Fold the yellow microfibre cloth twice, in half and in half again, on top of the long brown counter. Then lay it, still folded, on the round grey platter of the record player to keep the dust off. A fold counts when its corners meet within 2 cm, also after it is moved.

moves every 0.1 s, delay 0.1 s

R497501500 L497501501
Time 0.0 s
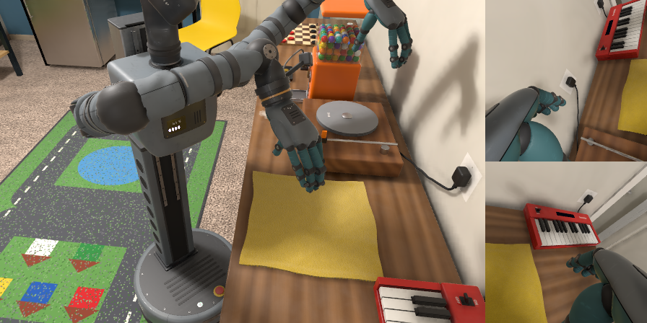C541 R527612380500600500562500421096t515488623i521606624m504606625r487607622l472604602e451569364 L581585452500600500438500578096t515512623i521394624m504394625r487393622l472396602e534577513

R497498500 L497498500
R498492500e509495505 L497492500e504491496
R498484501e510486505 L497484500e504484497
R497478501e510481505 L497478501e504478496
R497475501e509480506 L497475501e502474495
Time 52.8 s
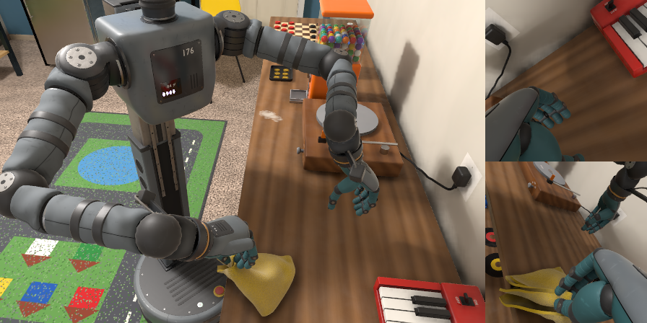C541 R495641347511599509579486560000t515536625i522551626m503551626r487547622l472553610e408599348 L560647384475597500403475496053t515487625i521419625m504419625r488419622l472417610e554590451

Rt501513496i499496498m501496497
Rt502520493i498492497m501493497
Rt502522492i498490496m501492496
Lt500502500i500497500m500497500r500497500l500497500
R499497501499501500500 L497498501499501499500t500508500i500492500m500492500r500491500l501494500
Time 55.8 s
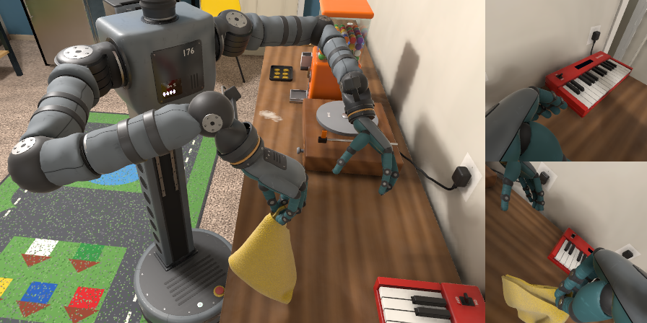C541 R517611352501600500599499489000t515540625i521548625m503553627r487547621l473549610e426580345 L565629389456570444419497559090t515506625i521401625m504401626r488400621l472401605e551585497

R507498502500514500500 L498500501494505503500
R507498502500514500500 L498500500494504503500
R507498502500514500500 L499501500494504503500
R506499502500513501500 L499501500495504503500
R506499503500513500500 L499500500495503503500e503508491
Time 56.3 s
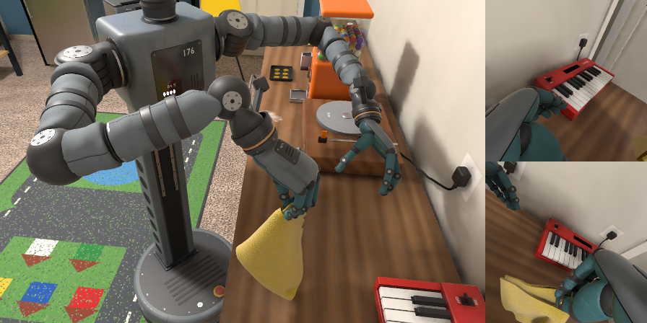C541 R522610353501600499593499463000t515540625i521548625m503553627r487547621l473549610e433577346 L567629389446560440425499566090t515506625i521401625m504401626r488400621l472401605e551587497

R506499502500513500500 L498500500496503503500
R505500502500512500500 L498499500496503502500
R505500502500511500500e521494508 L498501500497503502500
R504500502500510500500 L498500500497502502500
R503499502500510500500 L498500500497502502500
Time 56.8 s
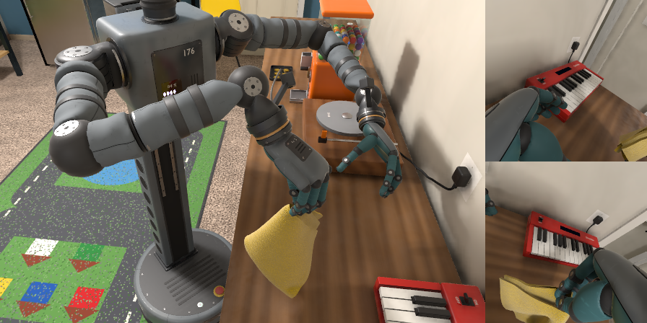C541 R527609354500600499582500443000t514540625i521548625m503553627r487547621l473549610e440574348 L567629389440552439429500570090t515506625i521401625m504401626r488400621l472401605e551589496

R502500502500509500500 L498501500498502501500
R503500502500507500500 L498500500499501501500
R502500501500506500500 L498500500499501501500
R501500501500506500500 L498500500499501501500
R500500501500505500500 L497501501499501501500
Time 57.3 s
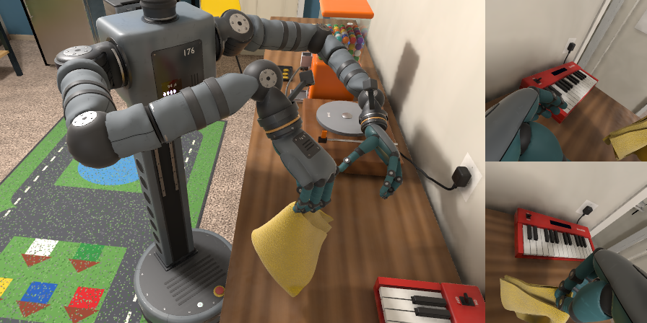C541 R529609354499600499573500432000t514540624i521548625m503553627r487547621l473549610e445573351 L567629389437548439431500572090t515506625i521401625m504401626r488400621l472401605e551591495

R500500502500504500500 Le501511492
R499500501500503500500
R499501501500502500500 L498500500500500500500
hold
hold
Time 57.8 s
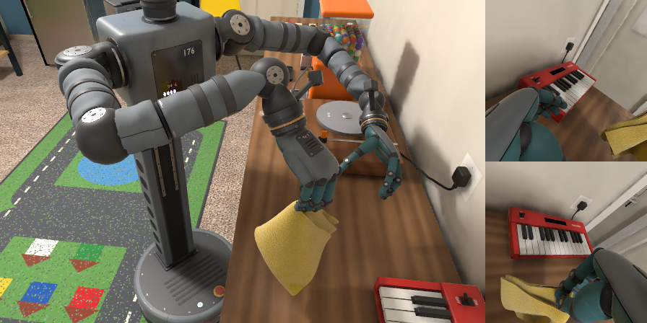C541 R531609355499600499569500427000t514540624i521548625m503553627r487547621l473549610e447573352 L567630389436547439431500573090t515506625i521401625m504401626r488400621l472401605e550593495

R497500500
hold
hold
hold
L497500501
hold
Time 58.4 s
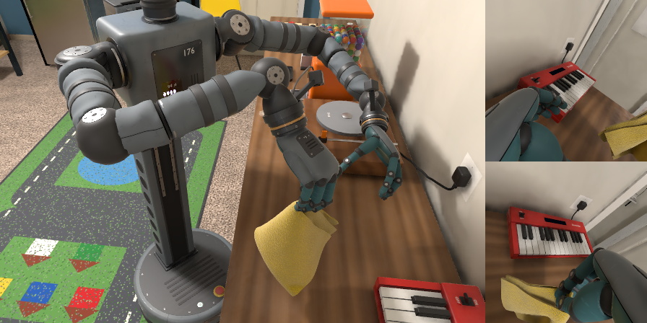C541 R530609355499600499569500427000t514540624i521548625m503553627r487547621l473549610e447573351 L567630389436547439431500573090t515506625i521401625m504401626r488400621l472401605e550592495

hold
hold
hold
hold
hold
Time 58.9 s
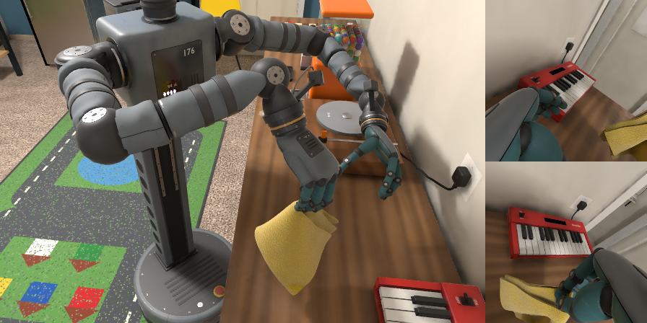C541 R530609355499600499569500427000t514540624i521548625m503553627r487547621l473549610e447573351 L567630390436547439431500573090t515506625i521401625m504401626r488400621l472401605e550592495

hold
hold
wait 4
R497500501499500498500
R497501502497500496500
R496501503495500495500
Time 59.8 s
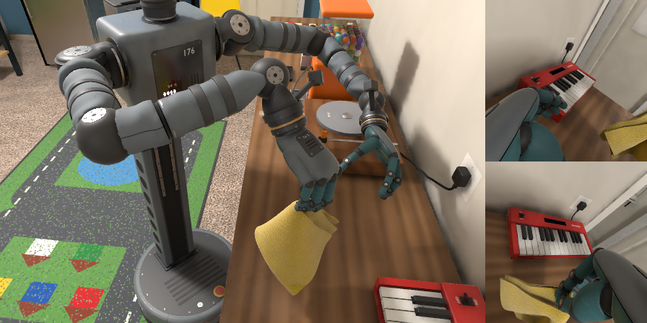C541 R530609355501600498568498427000t514540624i521548625m503553627r487547621l473549610e446573351 L567630390436547439431500573090t515506625i521401625m504401626r488400621l472401605e550592495

R495501503494501494500
R494502503492501492500
R494502503490500491500
R494502504490500490500
R495502504490500490500
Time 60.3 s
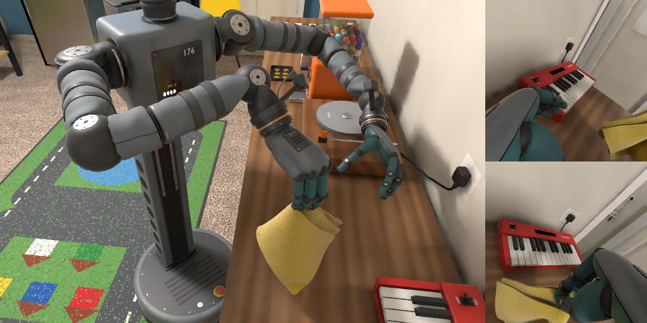C541 R529610356515597483566477429000t514541624i521548625m503554627r487547621l473549610e443576349 L567630390436547439431500573090t515506625i521401625m504401626r488400621l472401605e550592495

R495503504489500490500
R494503504489500489500e505506501
R494503504489500489500
R494502504489500489500
R495503504489500489500
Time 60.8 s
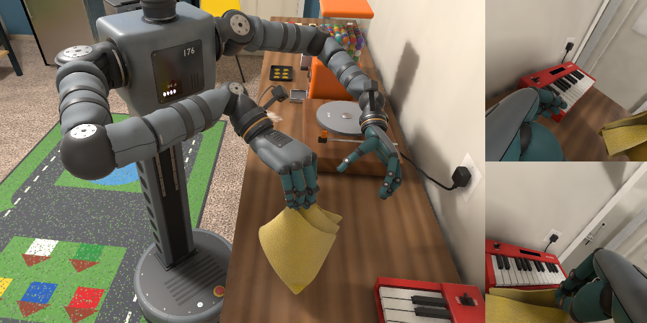C541 R528611357534587463559450437000t514541624i521548625m503554627r487547621l473549610e441580349 L567630390436547439431500573090t515506625i521401625m504401626r488400621l472401605e550593495

R495503503489500490500
R495504504489500490500
R495503504489500489500
R495503504489500489500e511510506
R495503503489500489500e511509506
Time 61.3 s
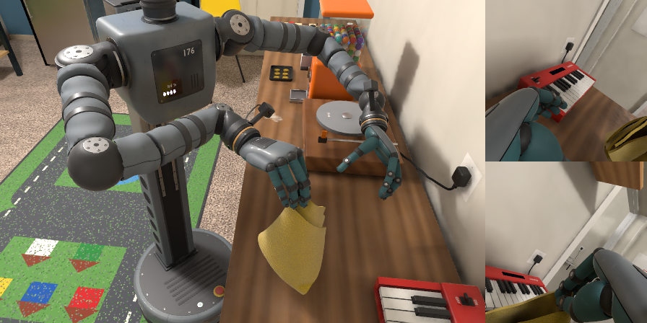C541 R527611358549569447547427450000t514541624i521548625m503554628r487547621l473549610e442586349 L567630390436547439431500573090t515506625i521401625m504401626r488400621l472401605e550592495

R495503503489500490500e511509506
R495503503490500491500
R496503503491500491500
R496503502492500492500
R497502502493500494500
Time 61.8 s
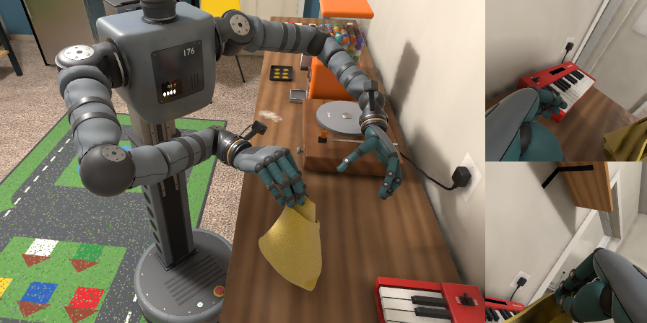C541 R526612359560547436532412465000t514542624i521548625m503554628r487547621l473549610e445591351 L567630389436547439431500573090t515506625i521401625m504401626r488400621l472401605e550593495

R497502501495500495500e505511505
R497501501497500496500
R497501501498500498500e503510504
R498501501498500499500
hold
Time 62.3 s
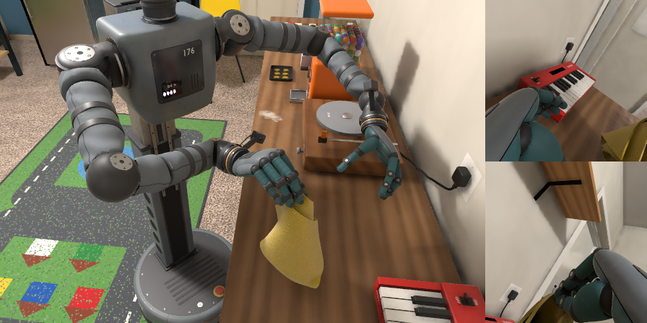C541 R526613360563538432526407472000t514542624i521548625m503554628r487547621l473549610e444595352 L567630389436547439431500573090t515506625i521401625m504401626r488400621l472401605e550593495

hold
hold
hold
hold
hold
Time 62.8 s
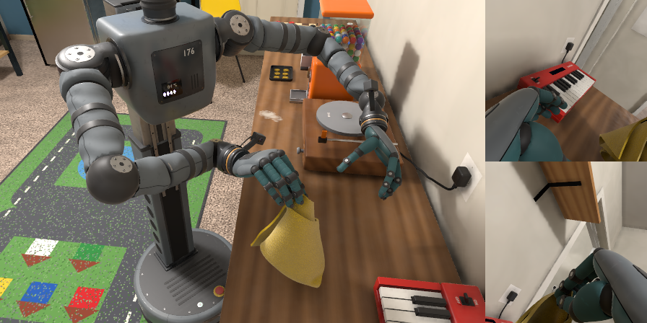C541 R526613360563538432526407473000t514542624i521548625m503554628r487547621l473549610e444595352 L567630390436547439431500573090t515506625i521401625m504401626r488400621l472401605e550593495

hold
hold
hold
hold
hold
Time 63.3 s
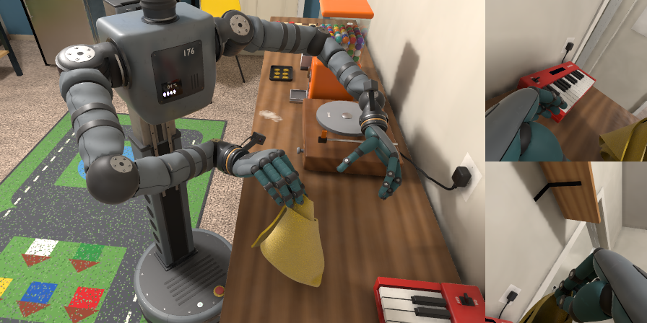C541 R526613360563538432526407473000t514542624i521548625m503554628r487547621l473549610e444595352 L567630390436547439431500573090t515506625i521401625m504401626r488400621l472401605e550593495

hold
hold
hold
hold
hold
